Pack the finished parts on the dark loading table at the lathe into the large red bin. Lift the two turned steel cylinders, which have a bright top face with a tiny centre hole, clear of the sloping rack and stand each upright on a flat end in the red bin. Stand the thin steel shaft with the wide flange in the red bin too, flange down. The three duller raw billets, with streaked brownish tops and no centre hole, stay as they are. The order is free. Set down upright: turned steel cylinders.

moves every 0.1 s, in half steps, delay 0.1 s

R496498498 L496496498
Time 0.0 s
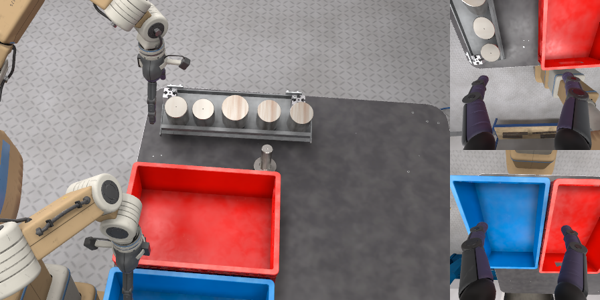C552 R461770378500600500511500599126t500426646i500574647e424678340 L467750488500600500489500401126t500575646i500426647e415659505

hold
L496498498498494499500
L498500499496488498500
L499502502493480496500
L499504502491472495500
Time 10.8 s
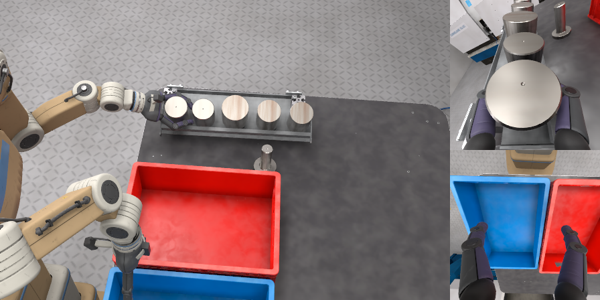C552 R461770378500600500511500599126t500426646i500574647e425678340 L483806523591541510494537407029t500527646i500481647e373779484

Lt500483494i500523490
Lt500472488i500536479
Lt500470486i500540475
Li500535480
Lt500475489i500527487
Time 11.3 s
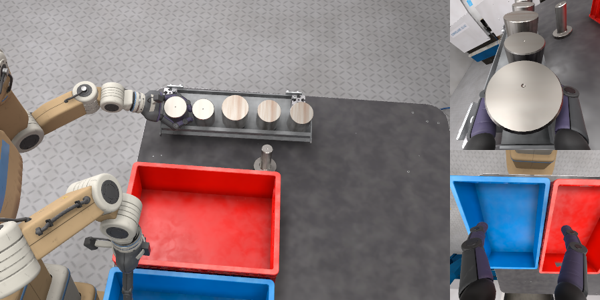C552 R461770378500600500511500599126t500426646i500574647e425678340 L484806523591540511494537407010t500519643i500493640e373780484

Lt500477490i500524489
hold
hold
L496494498499500502500
L496494498495500502500
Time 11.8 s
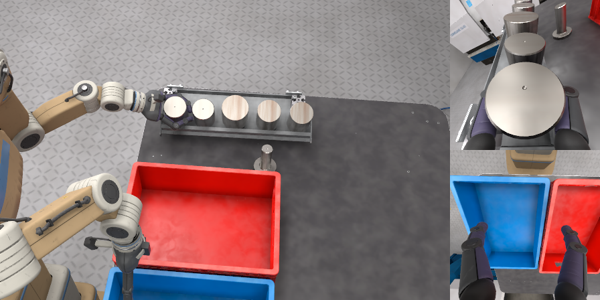C552 R461770378500600500511500599126t500426646i500574647e425678340 L484806523591540510494537407009t500519643i500493640e373779485

L496490500492500502500t500476490i500523490
L496488503489500503500
L495486504486500501500
L496484507483500502500
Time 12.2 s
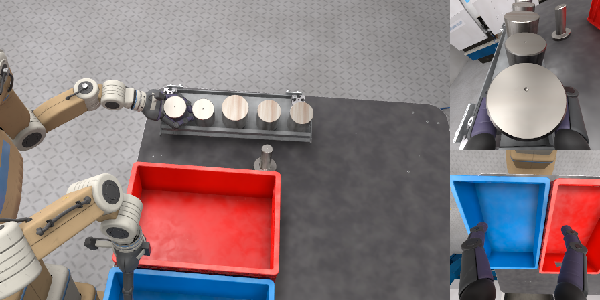C552 R461770378500600500511500599126t500426646i500574647e424678340 L484806523590542508494531405008t500518643i500493641e374779486

L498482508478500502500
L499480511477500501500
L499482511478500502500
L501482512478498502500
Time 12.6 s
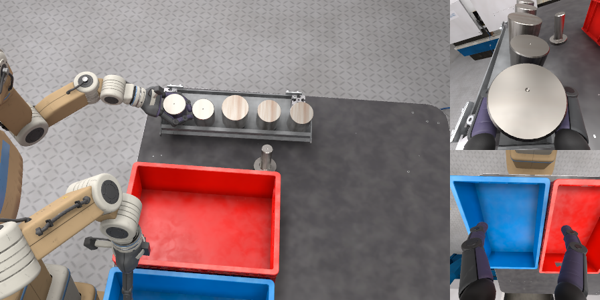C552 R461770378500600500511500599126t500426646i500574647e424678340 L483805524590543502493519402008t500518643i500493641e376778490

L501484512478498502500
L502484510480498503500
L502486510485498503500t500476489i500522490
L500486509487500502500
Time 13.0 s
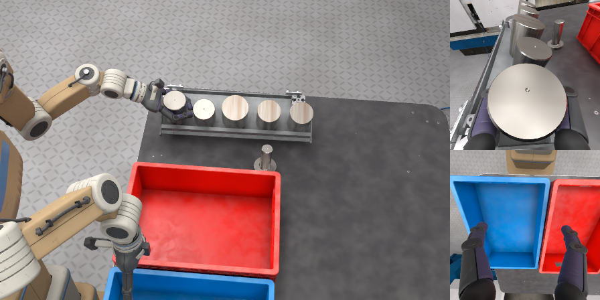C552 R461770378500600500511500599126t500426646i500574647e425678340 L484804525590543497493507401008t500518643i500493641e378777493

L496484507487500502500
L496482507
L494476506495500502500
L493472505
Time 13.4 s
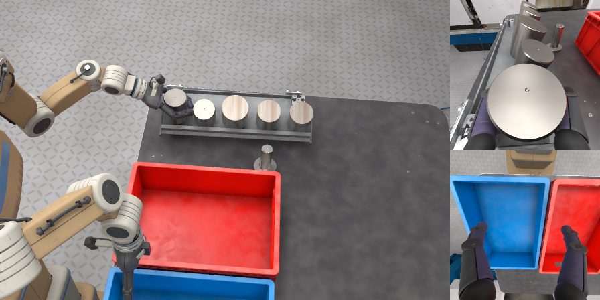C552 R461770378500600500511500599126t500426646i500574647e425678340 L484803525590544494493501400008t500517643i500493641e378776495

L492462502t500478490i500527484
L493452501
L490450497
L490454497i500523488
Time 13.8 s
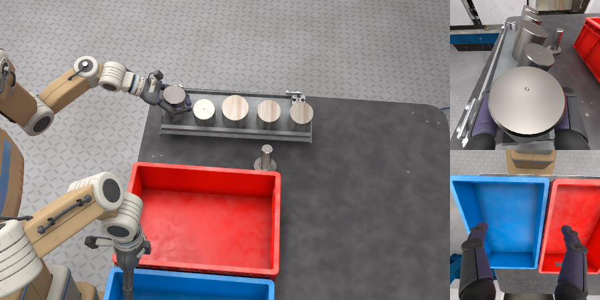C552 R461770379500600500511500599126t500426646i500574647e425677339 L482798526590542494493500400003t500516642i500496638e377776495

L487452500
L488458501
L494472499
L496484498
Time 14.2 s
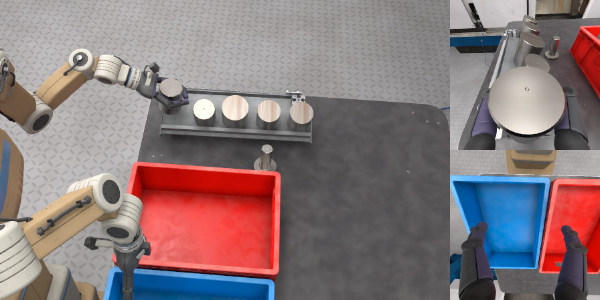C552 R461770378500600500511500599126t500426646i500574647e425677339 L481792526591542494493500400003t500516642i500496638e377776497

hold
hold
L496474495
L497460489
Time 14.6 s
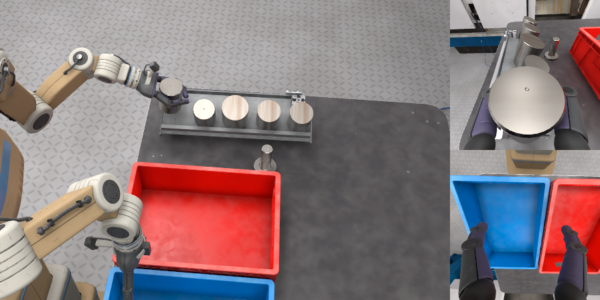C552 R461770378500600500511500599126t500426646i500574647e425677339 L481791526591541494493500400003t500516642i500496638e377776497

L501448480501502507500
L507446470501504507500e531492514
L516448454502506505500e536494505
L522454434500508504500e534496500
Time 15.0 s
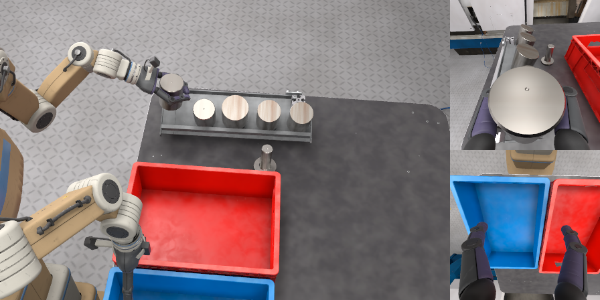C552 R461770378500600500511500599126t500426646i500574647e425677339 L484782520591541492491500400003t500516642i500496638e380775496

L526466421500508504500e534500491
L528478413500510504500e535502480
L531486408500510504500e537504474
L531488408500510504500e536502471
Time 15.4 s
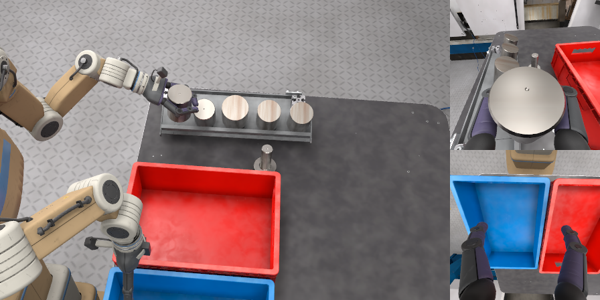C552 R461770378500600500511500599126t500426646i500574647e425677339 L491779502591540486485500401003t500516642i500496638e386777489

L530488410502510505500e535502469
L531488408502510505500e537500465
L532490406500510504500e536498463
L531488408500510504500e537496461
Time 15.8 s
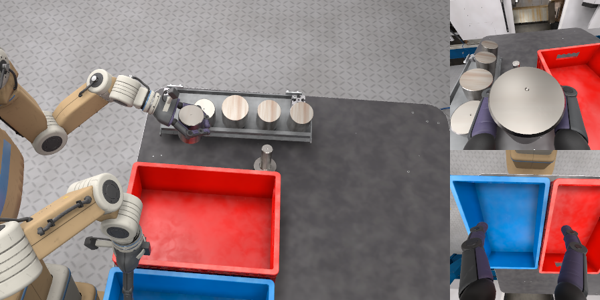C552 R461770378500600500511500599126t500426646i500574647e424677339 L500779483590538480479500402003t500515642i500496638e390779478

L531488403500512504500e537494461
L531488403502510505500e535492460
L530488405502510505500e534492462
L530488405500510504500
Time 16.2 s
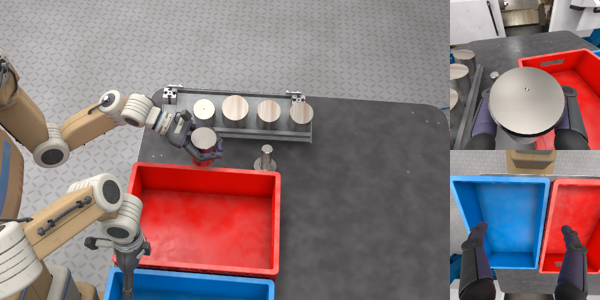C552 R461770378500600500511500599126t500426646i500574647e424677340 L508780463589537474472500404003t500515642i500496638e395778468

L530488405501510503500
L529486407503510504500
L529486404502510505500
L529484404503510504500
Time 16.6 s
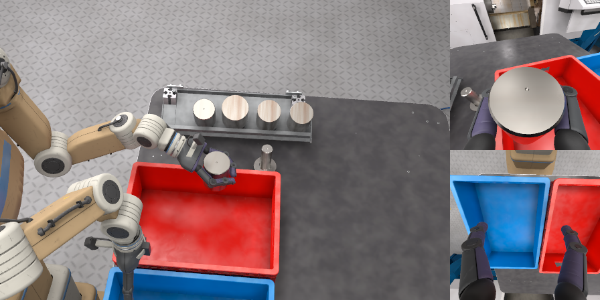C552 R461770378500600500511500599126t500426646i500574647e424677340 L516780443587536467465500406003t500515642i500496638e400776460

L530484402501510503500
L529486407501510503500
L528494410503510504500
L525504416503510504500
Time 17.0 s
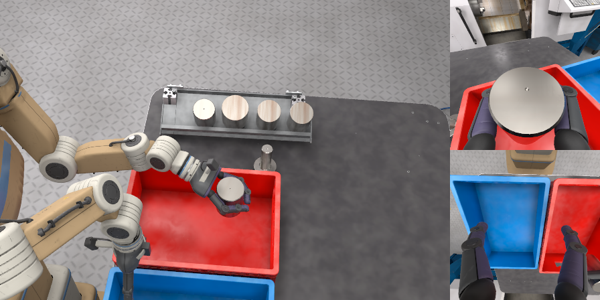C552 R461770378500600500511500599126t500426646i500574647e424677340 L524781424585535461459500409003t500515642i500496638e407771454

L517520434503508504500
L508532455503506504500
L502540471502506505500
L499540481
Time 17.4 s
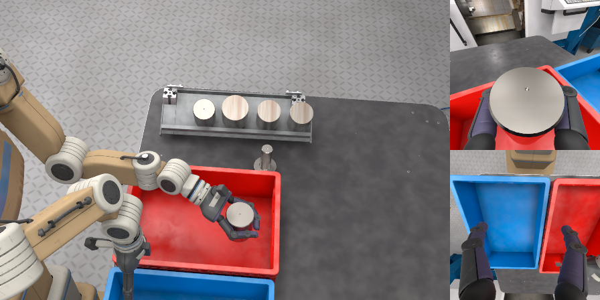C552 R461770378500600500511500599126t500426646i500574647e424677340 L528791414584534458455500411003t500515642i500496638e411768452

L496540491
L494536494
L494534494
L494536494
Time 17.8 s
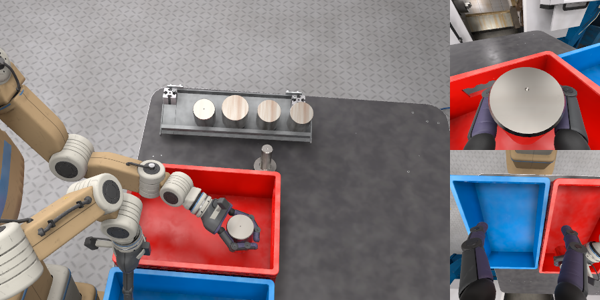C552 R461770378500600500511500599126t500426646i500574647e424677340 L528803413584534457455500411003t500515642i500496638e414767453

L495534497
L496528498
L497518496503502506500
L497510496
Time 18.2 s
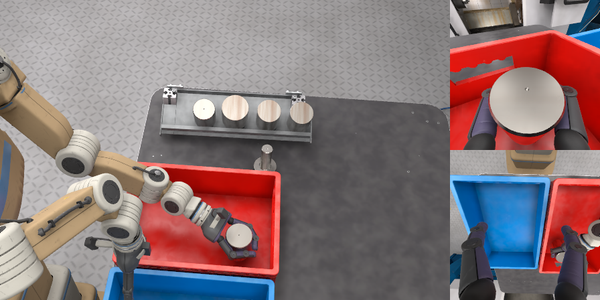C552 R461770378500600500511500599126t500426646i500574647e424677340 L528813413584534456454500411003t500515642i500496638e419764455

L497506496
L496502498
L496498500
hold
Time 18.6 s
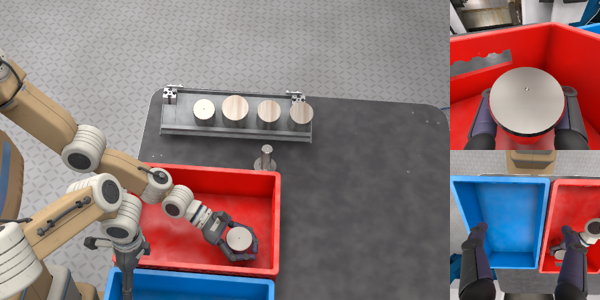C552 R461770378500600500511500599126t500426646i500574647e424677340 L528815413583533456454499411003t500515642i500496638e422761455

hold
L496504498t500490496i500512495
Lt500500501i500501500
Lt500502500i500498500
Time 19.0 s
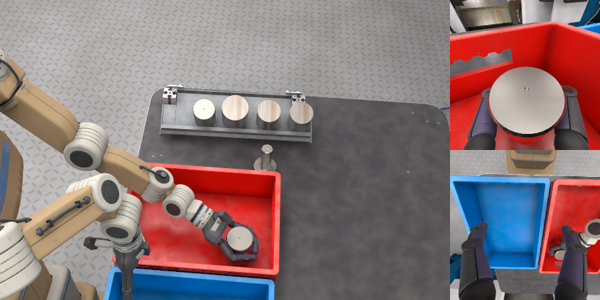C552 R461770378500600500511500599126t500426646i500574647e424678340 L528815413583534456453499412005t500517643i500495639e424759456

L496502498505500503500t500503500i500497500
Lt500510501i500486503
Lt500522502i500472506
Lt500525502i500466506
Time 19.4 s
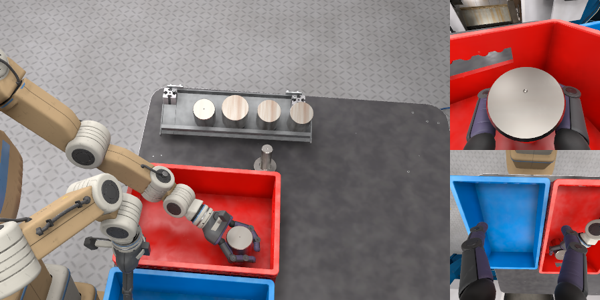C552 R461770378500600500511500599126t500426646i500574647e425678340 L529815413583535456453500412030t500528644i500481642e425758456

Lt500522501i500468504
L492500498t500506501i500483502
Lt500495501i500500501
Lt500491501i500508500
